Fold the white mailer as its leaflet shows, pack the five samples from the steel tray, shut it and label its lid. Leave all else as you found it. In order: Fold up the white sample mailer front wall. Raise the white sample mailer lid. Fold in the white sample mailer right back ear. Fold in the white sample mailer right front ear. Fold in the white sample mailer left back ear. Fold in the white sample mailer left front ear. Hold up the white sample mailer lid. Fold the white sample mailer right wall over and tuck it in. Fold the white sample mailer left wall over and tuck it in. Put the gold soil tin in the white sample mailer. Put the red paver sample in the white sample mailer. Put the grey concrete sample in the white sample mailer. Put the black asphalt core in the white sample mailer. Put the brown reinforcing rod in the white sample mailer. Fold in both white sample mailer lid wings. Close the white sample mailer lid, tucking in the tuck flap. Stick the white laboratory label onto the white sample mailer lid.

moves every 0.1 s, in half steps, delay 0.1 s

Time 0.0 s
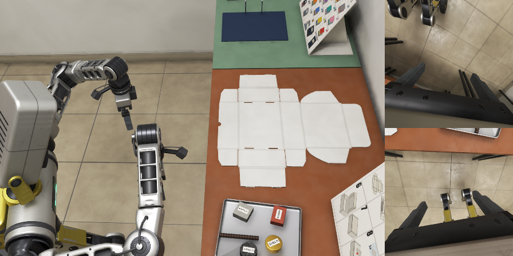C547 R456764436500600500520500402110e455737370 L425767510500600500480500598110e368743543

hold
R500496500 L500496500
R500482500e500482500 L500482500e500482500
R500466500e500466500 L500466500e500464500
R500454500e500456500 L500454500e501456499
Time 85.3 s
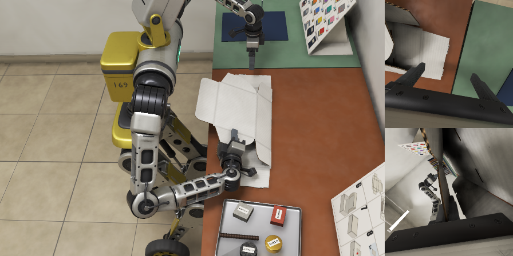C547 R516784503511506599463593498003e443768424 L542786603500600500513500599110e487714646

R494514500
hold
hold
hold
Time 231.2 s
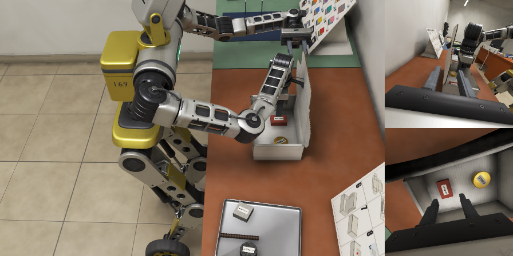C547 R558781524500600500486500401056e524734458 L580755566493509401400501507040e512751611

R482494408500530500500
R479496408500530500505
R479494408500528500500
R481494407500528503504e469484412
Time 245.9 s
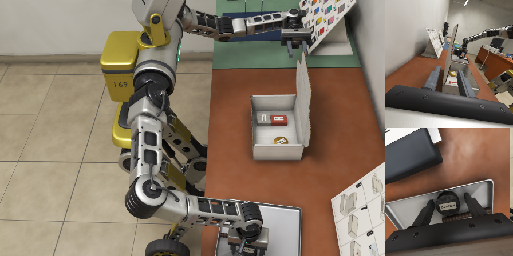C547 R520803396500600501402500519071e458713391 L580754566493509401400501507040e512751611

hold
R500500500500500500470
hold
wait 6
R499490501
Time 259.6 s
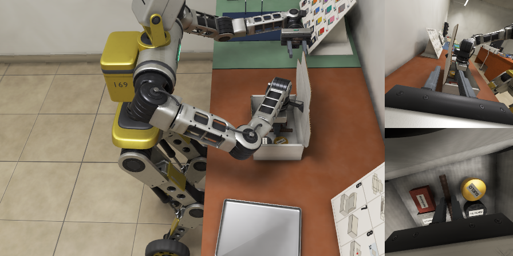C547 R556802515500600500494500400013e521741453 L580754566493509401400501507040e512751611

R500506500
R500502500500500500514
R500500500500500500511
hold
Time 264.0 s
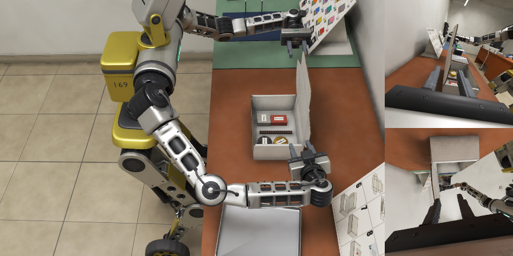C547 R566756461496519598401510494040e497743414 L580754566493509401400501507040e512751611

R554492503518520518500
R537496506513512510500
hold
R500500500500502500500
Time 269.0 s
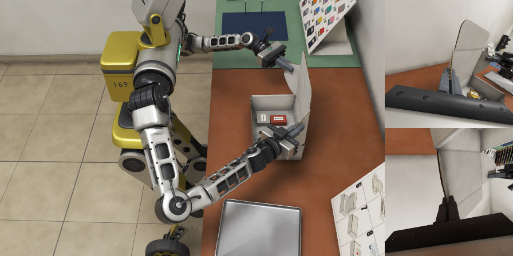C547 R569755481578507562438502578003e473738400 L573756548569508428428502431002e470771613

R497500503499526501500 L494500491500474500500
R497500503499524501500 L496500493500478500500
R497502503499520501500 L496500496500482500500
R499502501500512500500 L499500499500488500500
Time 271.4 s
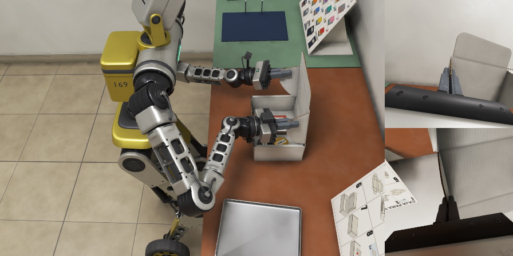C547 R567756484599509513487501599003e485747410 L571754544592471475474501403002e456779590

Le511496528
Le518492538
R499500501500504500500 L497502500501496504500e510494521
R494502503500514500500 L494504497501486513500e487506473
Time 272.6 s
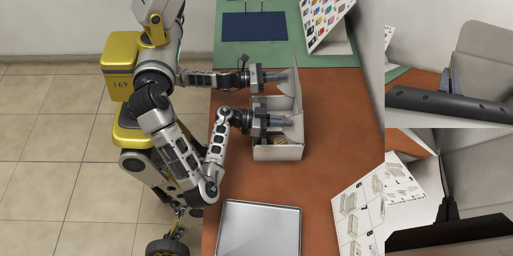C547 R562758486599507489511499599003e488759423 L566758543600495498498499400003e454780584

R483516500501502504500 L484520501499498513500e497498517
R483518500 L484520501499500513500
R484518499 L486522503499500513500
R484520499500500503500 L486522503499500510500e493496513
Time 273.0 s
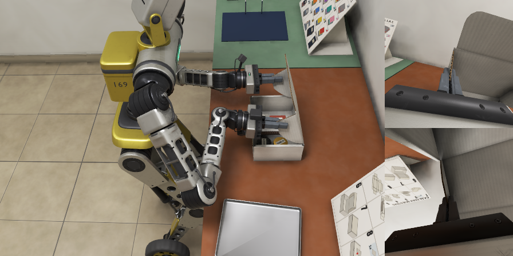C547 R559761487599508489512498599003e486760423 L562761543600503498498499400003e453780586

R486520500 L487522501497498508500e498496518
R489518500 L490520501499498507500e501496518
R493514499500502503500 L493518501499500507500e501498516
R496510499
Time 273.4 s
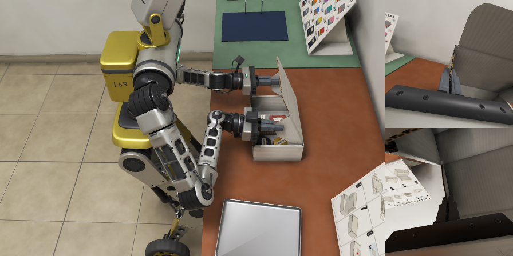C547 R556764487599507489511498599003e484761423 L560763543600506498498498400003e452779590

hold
hold
R497510500 L499510501
R493514499500500503500 L493516501
R492516500 L493518501e494498511
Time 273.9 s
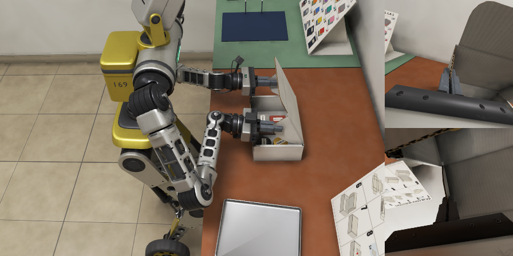C547 R555765487599507489511498599003e483761422 L559764543600507498498498400003e451779591

R493516499 L493518501e500496517
R493518499500500503500 L493520501e496496516
R493518499 L492520503499502501500e491496511
R493518499 L493520501
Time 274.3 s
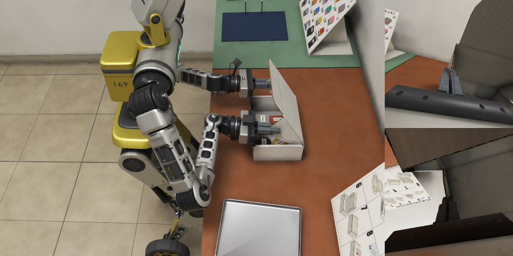C547 R553768487599508490510497599003e482762422 L557767543600506497497498400003e450778593

R496516499 L494518503
R499512499 L497514503499500504500
hold
R501504499
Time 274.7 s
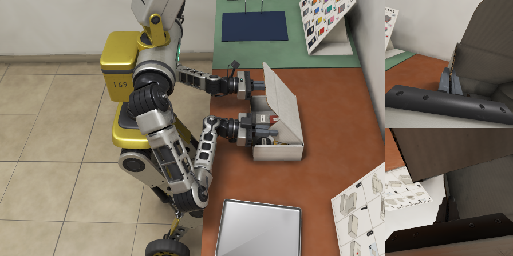C547 R552769487599508490510497599003e481762422 L556769543600507497497498400003e449778594

L501506501
hold
Le513498513
Le525498526
R501504499 L501506501e530496530
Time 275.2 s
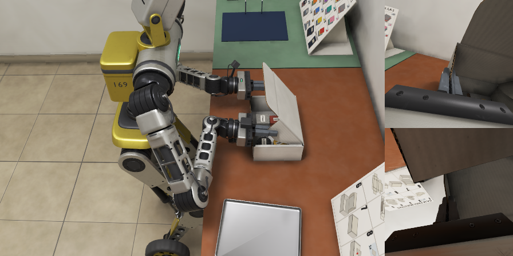C547 R552769487599508490510497599003e481762422 L556769543600507497497498400003e452777597

R499508499499498501500 L499510501e511498514
R494514497497496500500 L494516500499498501500e490500496
R493518499 L493520499e483500491
R493516499 L494520500
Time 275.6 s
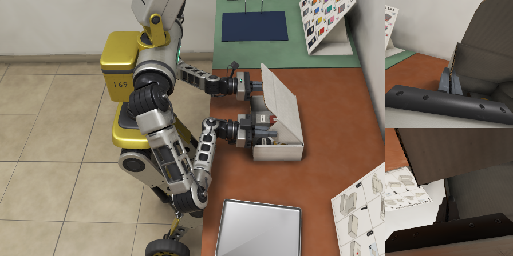C547 R551771487600507493507498600003e480762421 L555771543600507497498498400003e452777598

R494518500 L494520500
R494518500 L496520501497500503500
R494516500 L496518501
R497514500 L496516501
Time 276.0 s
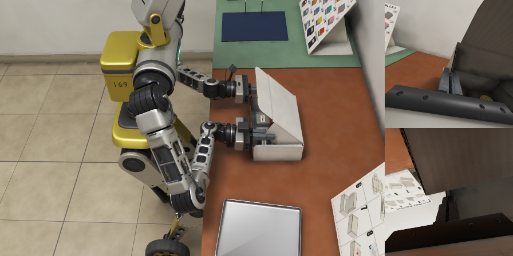C547 R550774487600507493507498600003e478762421 L553774543600507498498498400003e450777598

L499512501
hold
hold
R500502500500500503515 L501504501499500501490
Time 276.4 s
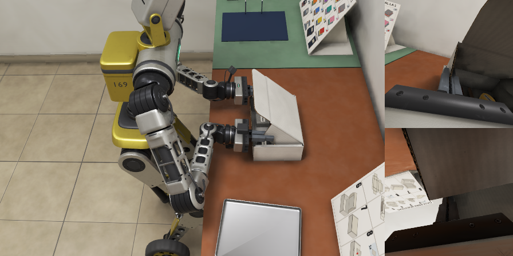C547 R549776487599507492508498600003e478763421 L553775543600507498498497400003e450776598

R500500500500500503511
hold
hold
hold
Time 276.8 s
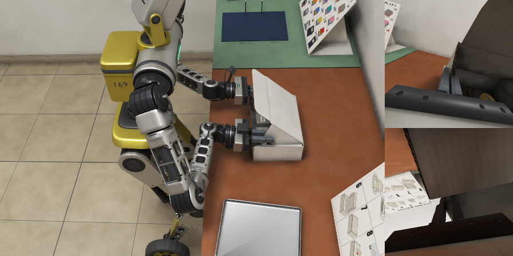C547 R549776487599508492508498600014e478762421 L553775543600507497498497400002e450776598

R497500500
R487498501
R470498501
R455496500500494500500e485494484
R443494497499484499500
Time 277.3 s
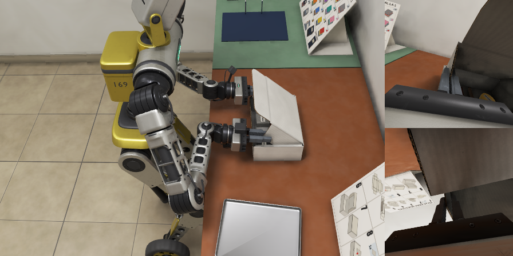C547 R545775487599508493507498600014e476762419 L553775543600507497498497400002e450776598

R451492493497474500500
R470496490500468508500
R487496487501468516500
R496496484503468517500
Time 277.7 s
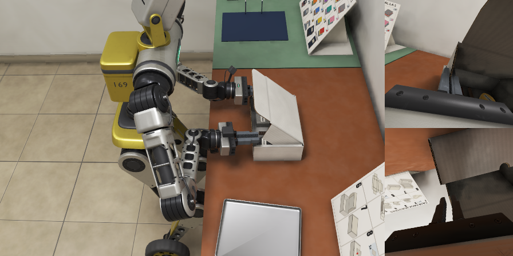C547 R536774485598512513487498599014e471751407 L553775543600507497498497400002e450777598

R497496483504468518500
R496496482504468518500
R496494482504468518507
R497496483504468518500
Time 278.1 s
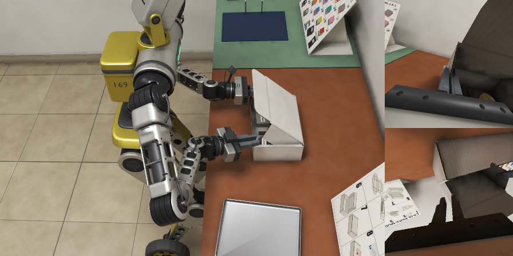C547 R535773481590524536465493593014e466732396 L553775543600507497498497400002e450777598

R497494486507468521500
R499490487510472524500
R499486490514476526500
R500486492515478527500
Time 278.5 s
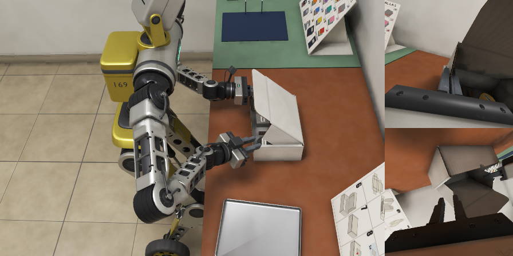C547 R534770478573536558447477581021e460718391 L553775543600507497498497400002e450777598

R500486492514480526500
R500486494513482521500
R500490494511484520500
R500490494514486523500
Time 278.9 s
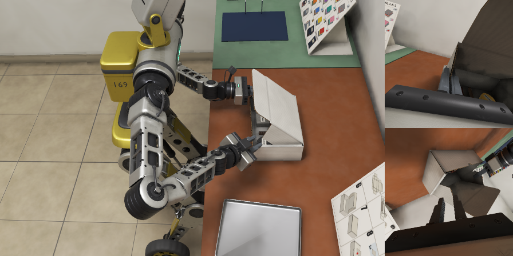C547 R534768476559540570442461572021e457714391 L553775543600507497498497400002e450777598

R500486497518488524500
R500484500521490527500e500506503
R501484501522494528500e501512501
R500486500522494528500
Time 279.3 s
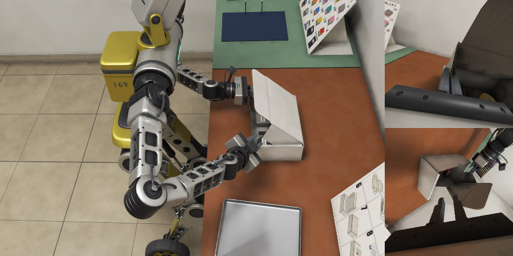C547 R534765476545540580446441560021e457714391 L553775543600507497498497400002e450776598

R501484501524494527500
R501488501517496520500
R501494501507498510500
hold
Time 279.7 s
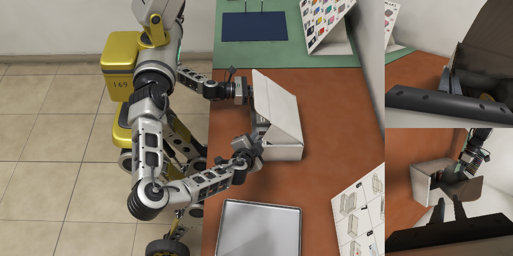C547 R534762476536535587456425549021e459716391 L553775543600507497498497400002e450776598

hold
R500500500501500501500
R499496499510498510500
R499490499517496520500
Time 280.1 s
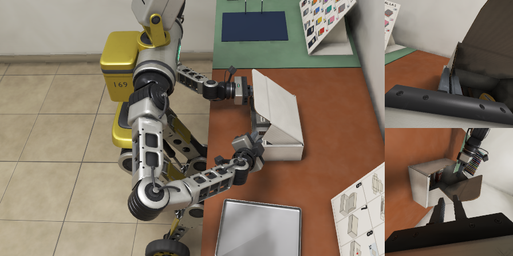C547 R534762476535534587457423547021e459716391 L553775543600507497498497400002e450776598

R500486500521496527500
R500484503522496528500
R500486503521496530500
R501486504518496533500
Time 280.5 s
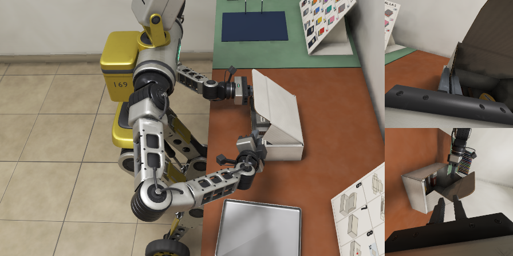C547 R534759476526526593472410533021e461719392 L553775543600507497498497400002e450776598

R501488507517496534500
R501490507514498534500
R501490507514498534500
R504488507514498534505
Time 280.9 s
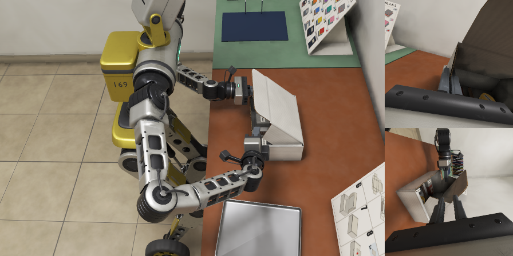C547 R534756477518520596496402521021e464722392 L553775543600507497498497400002e450776598

R504488507515496533500
R501488507515496533500
R501488507514498534500
R504488507515498535500
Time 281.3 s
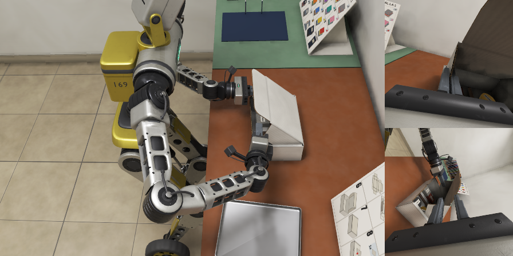C547 R535753478512512598521403510026e467724393 L553775543600507497498497400002e450776598

R504490510514498534500
R506490514511498534500
R504492518510498535500
R506494523510498535500
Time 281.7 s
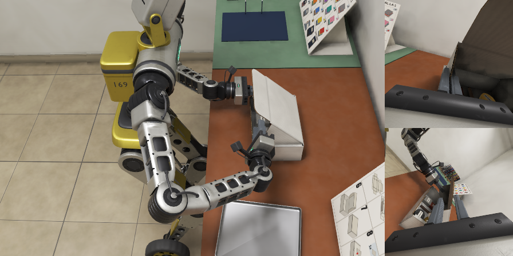C547 R535751481508505600545411501026e470727395 L553775543600507497498497400002e450776598

R506494523510498535500
R507494521508498534500
R504498513504498521500
hold
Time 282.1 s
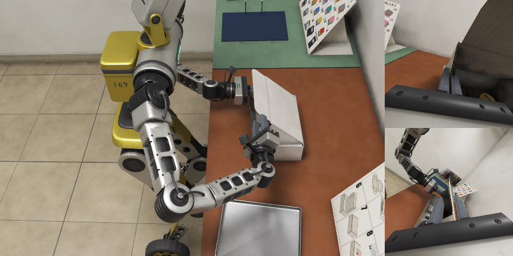C547 R537750486506500600566425496026e474729396 L553775543600507497498497400002e450776598

hold
R500498508e506494500
R500496520500500500494
R501498524
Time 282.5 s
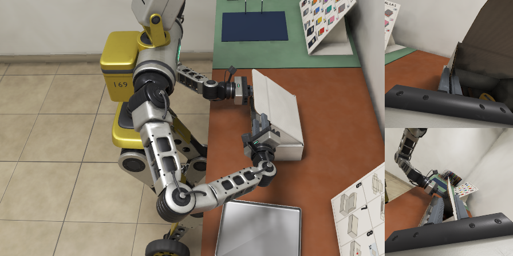C547 R537750487505500600567426497025e475729396 L553775543600507497498497400002e450776598

R501500521500500500494
R501500516
R501500513
hold
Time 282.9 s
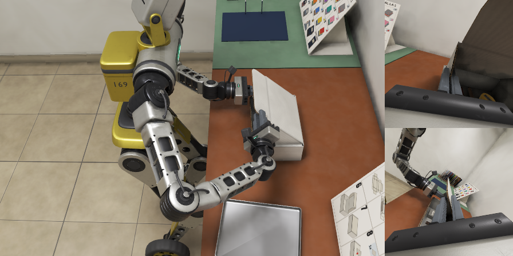C547 R537749491505500600567426496014e476730397 L553775543600507497498497400002e450776598

hold
R500500500500500500486
hold
hold
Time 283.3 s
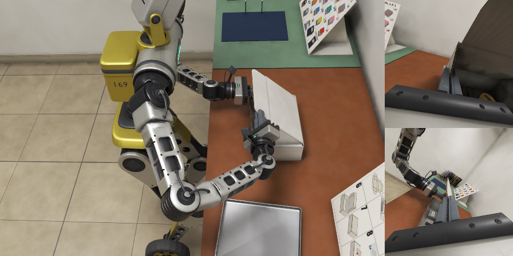C547 R537749492505500600567426497002e477730397 L553775543600507497498497400002e450776598

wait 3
R500502500500500494500
R499504501500500489500
R497506500499500484500
R497506500499500479500
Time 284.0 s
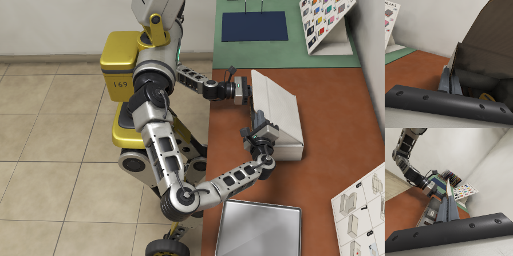C547 R536750492505500600562421497002e476731397 L553775543600507497498497400002e450776598

R496508501499500476500
R494510500499500473500
R494510500499500470500
R497510500499500470500
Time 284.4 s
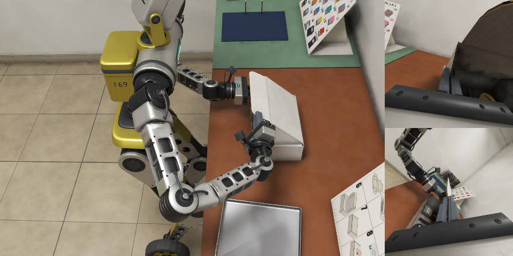C547 R535752492505500600546411498002e475732398 L553775543600507497498497400002e450776598

R497510500499500470500
R497510500499500470500
R499510501499500470500
R499510501499500470500
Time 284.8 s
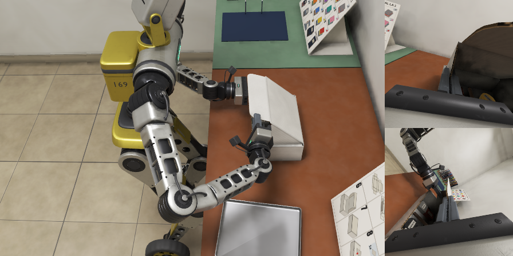C547 R534754492505500600526404499002e474734398 L553775543600507498498497400002e450776598

R500510500499500470500
R500512500499500470500
R500510500499500470500
R500510500499500470500
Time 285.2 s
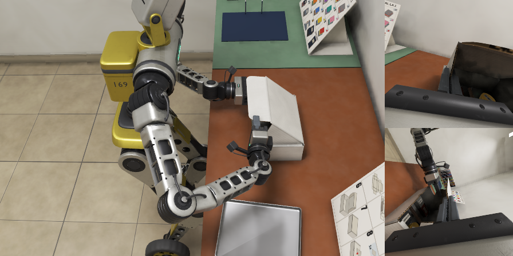C547 R534757492505500600506400500002e473736399 L553775543600507498498497400002e450776598

R500510500499500470500
R503510500499500470500
R503510500499500470500
R503510500499502470500
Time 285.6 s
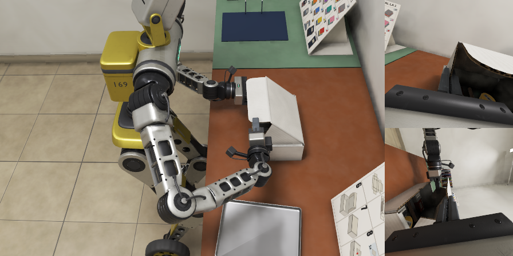C547 R534759492505500600485401501002e473739400 L553775543600507498498497400002e450776598

R503508500499502473500
R503506500499502476500
R503504500500500483500
hold
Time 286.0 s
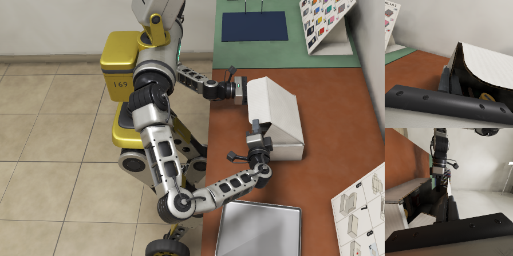C547 R535761492505500600470405501002e473740401 L553775543600507498498497400002e450776598

R500500500500502497500
hold
hold
R501498499 L500500500500500500500
hold
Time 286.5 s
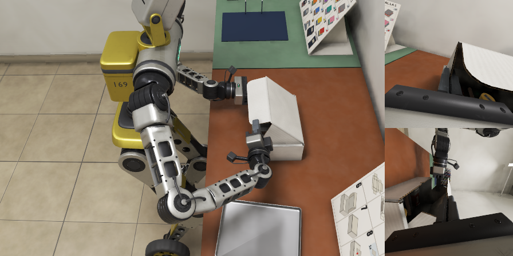C547 R535761492505500600470405502002e473740401 L553775543600507498498497400002e450776598

hold
hold
L500500500500500500500
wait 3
L500500500500500500515
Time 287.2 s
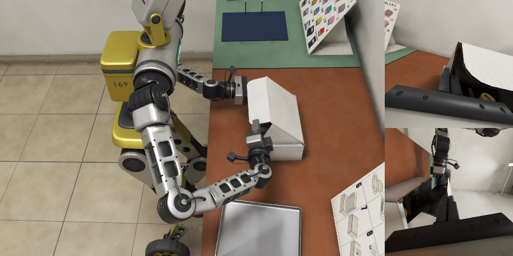C547 R535761492505500600470405502002e473740401 L553775543600508498498498400002e450776598

L500500500500500500512
hold
L500498500499500499500e515498516
Le542494537
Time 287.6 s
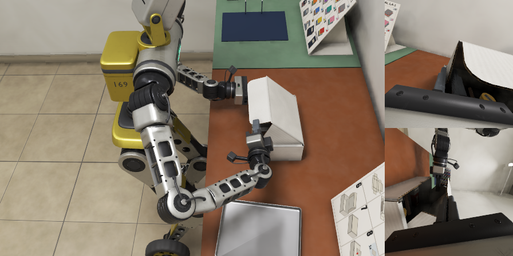C547 R535760492505500600469405502002e473740401 L553775543600508498498497400014e451776599

Le559490546
Le563486544
Le565484540
Le566482536
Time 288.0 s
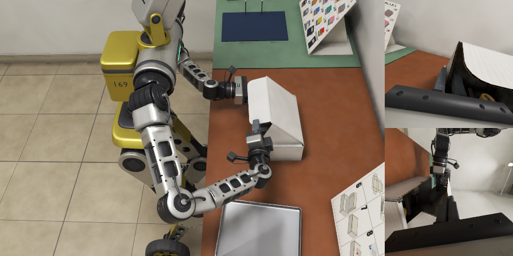C547 R535760492505500600469405502002e473740401 L553775543600507498498497400014e464773609

Le565480531
Le564478524
L500500500499500501500e562476520
Le562474517
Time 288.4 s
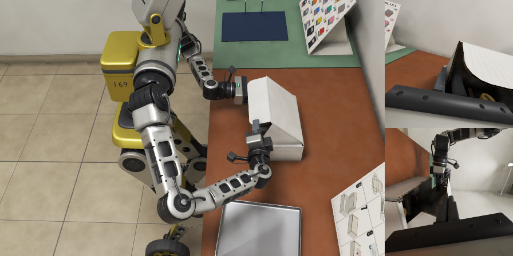C547 R535761492505500600469405502002e473740401 L553775543600508498498497400014e478769614

L489500500e540480514
L470502501e504492510
L456500504e483500508
L450498504
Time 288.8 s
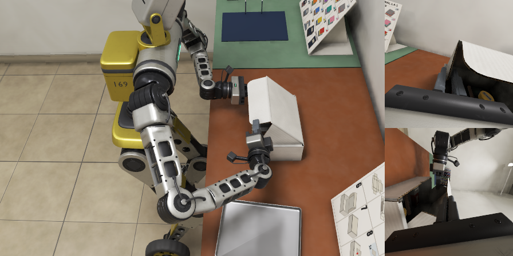C547 R535761492505500600469405502002e473740401 L547775544600508497498497400014e481766617

L455496505
L460496508500500500494
L473492518
L487486532
